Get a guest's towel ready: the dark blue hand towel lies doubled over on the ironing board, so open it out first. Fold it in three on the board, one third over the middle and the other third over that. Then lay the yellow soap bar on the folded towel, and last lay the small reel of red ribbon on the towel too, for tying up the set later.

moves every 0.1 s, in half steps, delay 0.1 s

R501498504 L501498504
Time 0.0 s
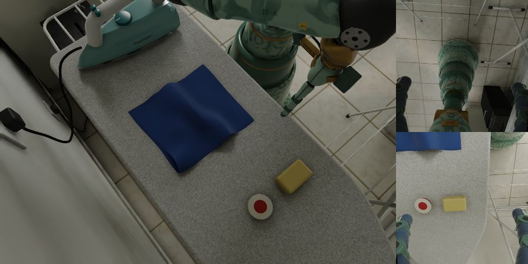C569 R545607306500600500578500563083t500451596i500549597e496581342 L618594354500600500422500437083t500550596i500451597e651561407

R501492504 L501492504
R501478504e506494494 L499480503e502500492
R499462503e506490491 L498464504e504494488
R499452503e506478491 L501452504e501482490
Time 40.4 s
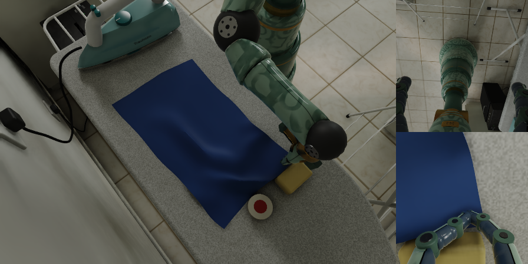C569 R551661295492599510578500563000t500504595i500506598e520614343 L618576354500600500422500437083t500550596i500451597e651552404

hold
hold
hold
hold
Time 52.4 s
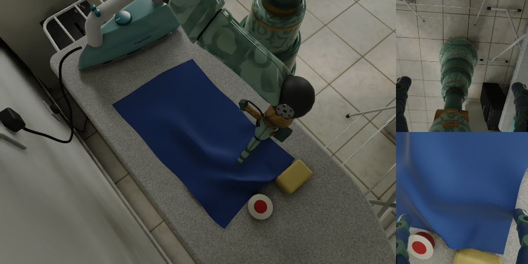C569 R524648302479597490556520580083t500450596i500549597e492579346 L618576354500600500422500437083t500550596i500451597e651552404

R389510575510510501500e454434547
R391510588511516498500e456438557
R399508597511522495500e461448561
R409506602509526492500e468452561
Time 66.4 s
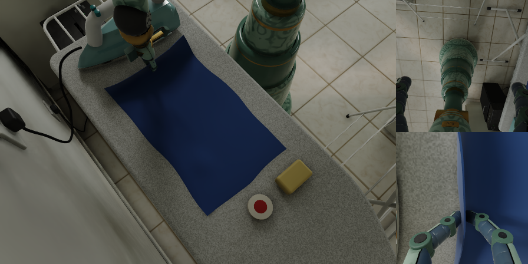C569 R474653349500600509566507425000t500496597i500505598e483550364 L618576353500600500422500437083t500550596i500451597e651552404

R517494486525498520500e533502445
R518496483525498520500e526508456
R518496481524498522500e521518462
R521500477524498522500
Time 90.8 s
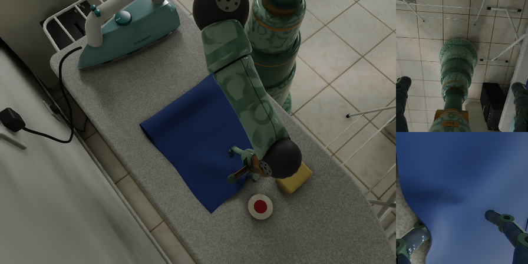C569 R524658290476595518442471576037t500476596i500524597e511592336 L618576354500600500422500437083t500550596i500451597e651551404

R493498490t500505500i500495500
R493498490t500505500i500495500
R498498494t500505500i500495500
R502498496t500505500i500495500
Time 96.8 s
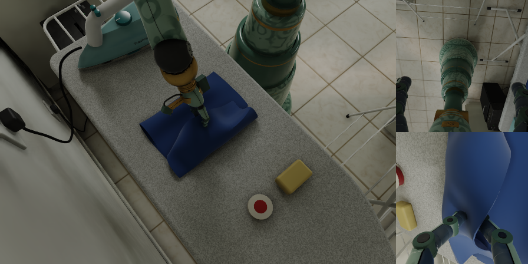C569 R505648311533585459446552566000t500498597i500507599e477564368 L618576354500600500422500437083t500550596i500451597e651552404

hold
R502498503
hold
R493498512
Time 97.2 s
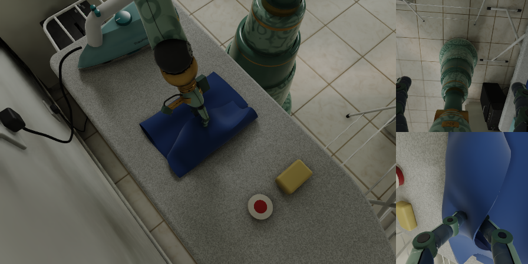C569 R505648311533585459446552566000t500498597i500507599e477564368 L618576354500600500422500437083t500550596i500451597e651552404

R481498529500502500500
R475500543
R471504547
R469508547
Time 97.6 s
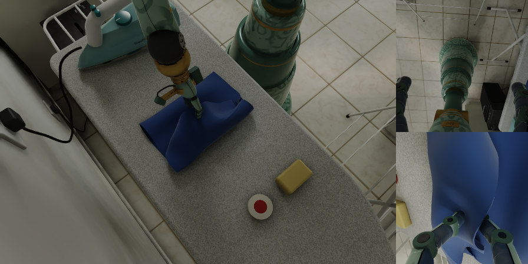C569 R500649318533585459447552567000t500498597i500507599e474564375 L618576354500600500422500437083t500550596i500451597e651552404

R471514543501500502500
R479520533504500502500
R487522520504500502500
R493516512
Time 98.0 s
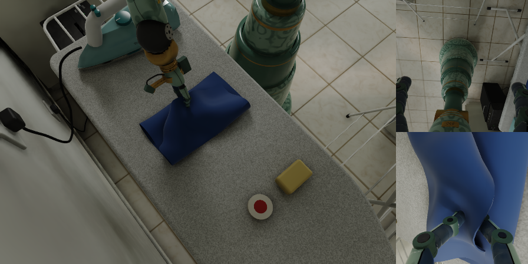C569 R495653325532586461446550568000t500499597i500507599e472567381 L618576354500600500422500437083t500550596i500451597e651552404

R497506507501500502500
hold
hold
hold
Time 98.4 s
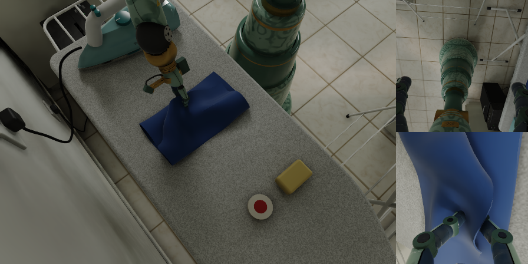C569 R494654326531587461446549568000t500499597i500507599e472567380 L618576354500600500422500437083t500550596i500451597e651552404

hold
hold
hold
hold
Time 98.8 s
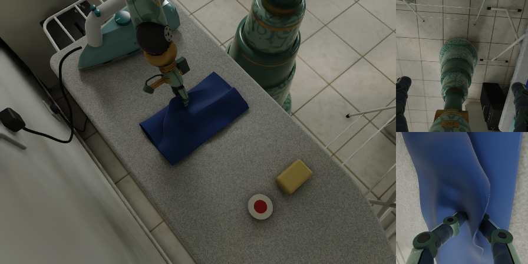C569 R494654326531587461446549568000t500499597i500507599e472567380 L618576354500600500422500437083t500550596i500451597e651552404

hold
hold
hold
hold
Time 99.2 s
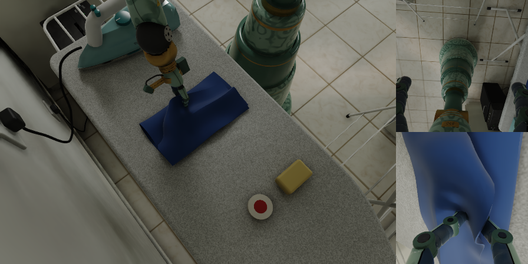C569 R494654326531587461446549568000t500499597i500507599e472567380 L618576354500600500422500437083t500550596i500451597e651552404

hold
hold
hold
hold
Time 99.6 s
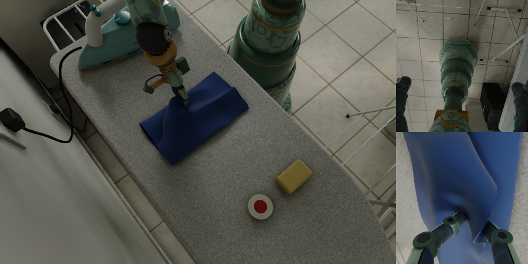C569 R494654326531587461446549568000t500499597i500507599e472567380 L618576354500600500422500437083t500550596i500451597e651552404

hold
hold
hold
hold
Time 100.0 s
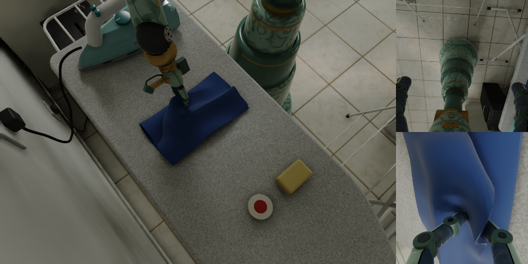C569 R494654326531587461446549568000t500499597i500507599e472567380 L618576354500600500422500437083t500550596i500451597e651552404

hold
hold
hold
hold
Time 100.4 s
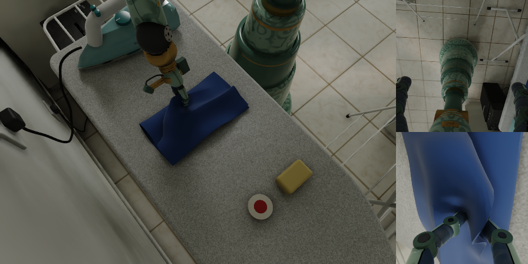C569 R494654326531587461446549568000t500499597i500507600e472567380 L618576354500600500422500437083t500550596i500451597e651552404

hold
hold
hold
hold
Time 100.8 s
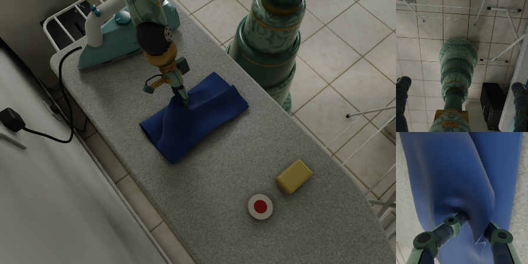C569 R494654326531587461446549568000t500500597i500507600e472567380 L618576354500600500422500437083t500550596i500451597e651552404

hold
hold
hold
hold
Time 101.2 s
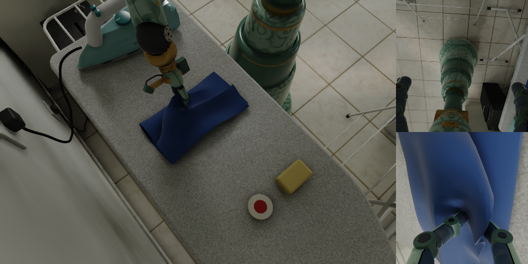C569 R494654326531587461446549568000t500500597i500508600e472567380 L618576354500600500422500437083t500550596i500451597e651552404

hold
hold
hold
hold
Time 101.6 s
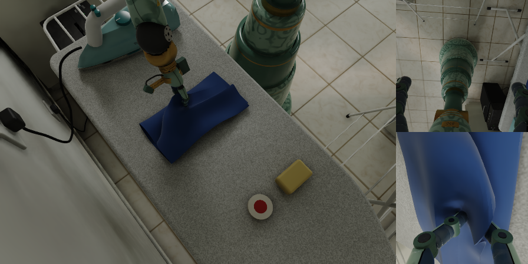C569 R494654326531587461446549568000t500500597i500508600e472567380 L618576354500600500422500437083t500550596i500451597e651552404

hold
hold
hold
hold
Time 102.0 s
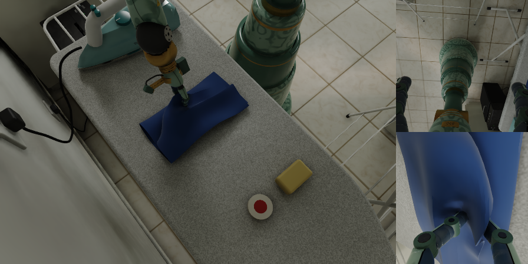C569 R494654326531587461446549568000t500500597i500508600e472567380 L618576354500600500422500437083t500550596i500451597e651552404

hold
hold
hold
hold
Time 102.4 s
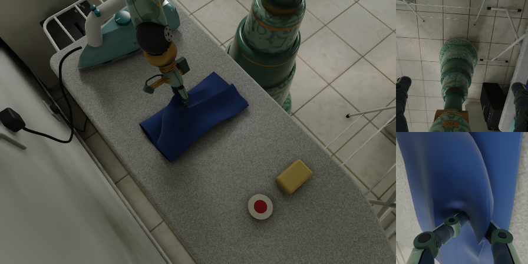C569 R494654326531587461446549568000t500500597i500508600e472567380 L618576354500600500422500437083t500550596i500451597e651552404

hold
hold
hold
hold
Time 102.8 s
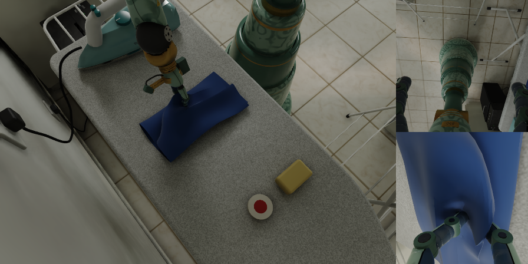C569 R494654326531587461446549568000t500500597i500508600e472567380 L618576354500600500422500437083t500550596i500451597e651552404

hold
hold
hold
hold
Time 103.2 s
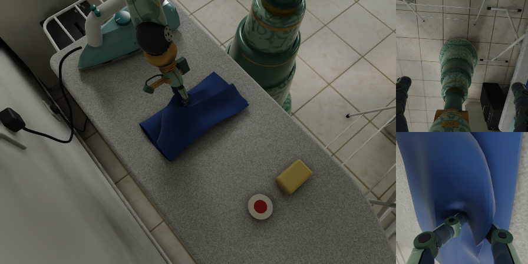C569 R494654326531587461446549568000t500500597i500508600e472567380 L618576354500600500422500437083t500550596i500451597e651552404

hold
hold
hold
hold
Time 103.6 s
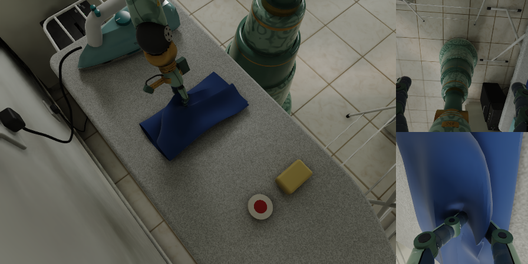C569 R494654326531587461446549568000t500500596i500508600e472567380 L618576354500600500422500437083t500550596i500451597e651552404

hold
hold
hold
hold
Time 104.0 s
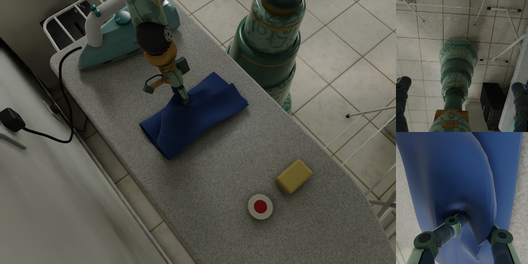C569 R494654326531587461446549568000t500500596i500508600e472567380 L618576354500600500422500437083t500550596i500451597e651552404

hold
hold
hold
hold
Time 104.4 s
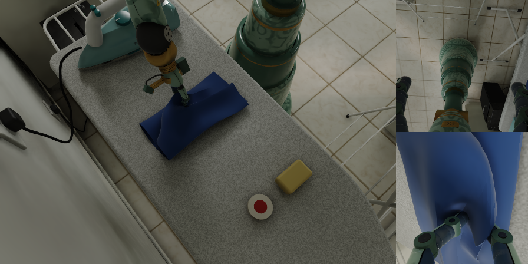C569 R494654326531587461446549568000t500500596i500508600e472567380 L618576354500600500422500437083t500550596i500451597e651552404

hold
hold
hold
hold
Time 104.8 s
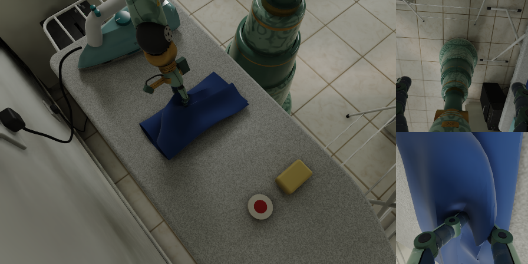C569 R494654326531587461446549568000t500501596i500508600e472567380 L618576354500600500422500437083t500550596i500451597e651552404

hold
hold
hold
hold
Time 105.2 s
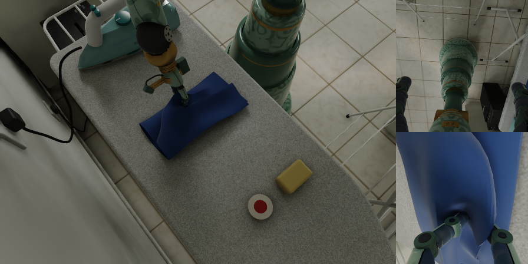C569 R494654326531587461446549568000t500501596i500508600e472567380 L618576354500600500422500437083t500550596i500451597e651552404

hold
hold
hold
hold
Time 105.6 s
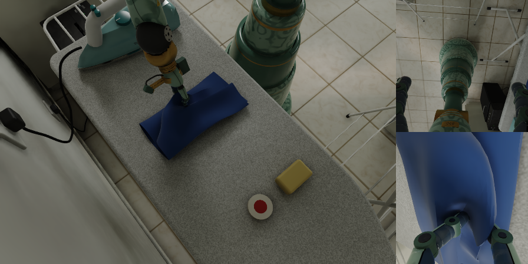C569 R494654326531587461446549568000t500501596i500508600e472567380 L618576354500600500422500437083t500550596i500451597e651552404

Rt500517489
hold
hold
hold
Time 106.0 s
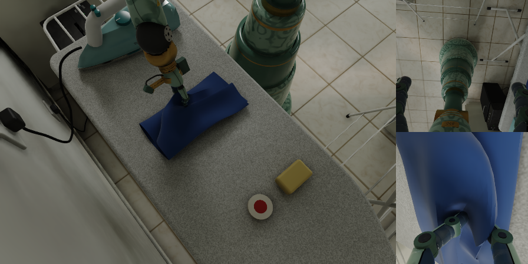C569 R494654326531587461446549568000t500501596i500508600e472567380 L618576354500600500422500437083t500550596i500451597e651552404

hold
hold
hold
hold
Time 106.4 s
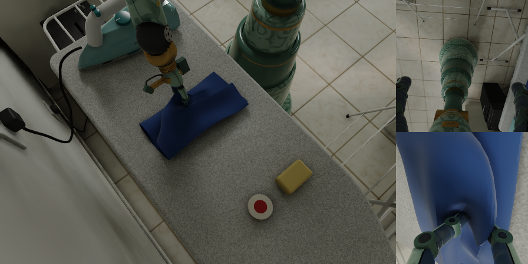C569 R494654326531587461446549568000t500501596i500508600e472567380 L618576354500600500422500437083t500550596i500451597e651552404

hold
hold
hold
hold
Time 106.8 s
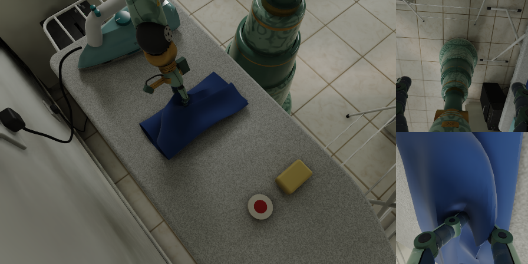C569 R494654326531587461446549568000t500501596i500508600e472567380 L618576354500600500422500437083t500550596i500451597e651552404

hold
hold
hold
hold
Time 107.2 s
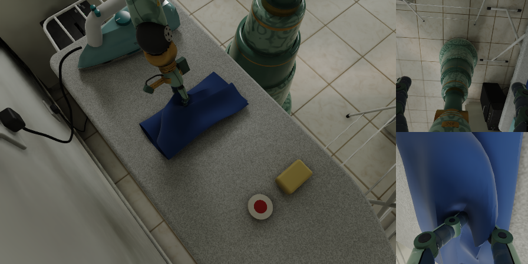C569 R494654326531587461446549568000t500501596i500508600e472567380 L618576354500600500422500437083t500550596i500451597e651552404

hold
hold
hold
hold
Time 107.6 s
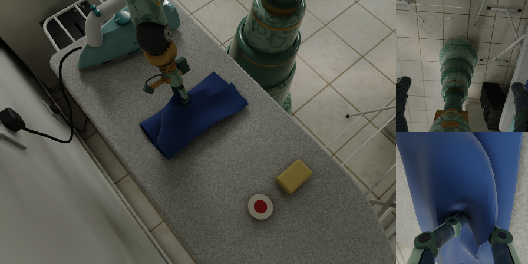C569 R494654326531587461446549568000t500501596i500508600e472567380 L618576354500600500422500437083t500550596i500451597e651552404

hold
hold
hold
hold
